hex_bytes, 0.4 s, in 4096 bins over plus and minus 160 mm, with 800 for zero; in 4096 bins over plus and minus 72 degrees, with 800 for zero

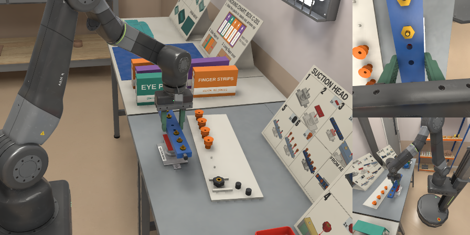R 15 697 1096, 0 100 0, -97 0 -24, 44. Base. Camera 809, 2 52 85, 100 -4 0

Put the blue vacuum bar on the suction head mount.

8088008308087FF806B16800800800
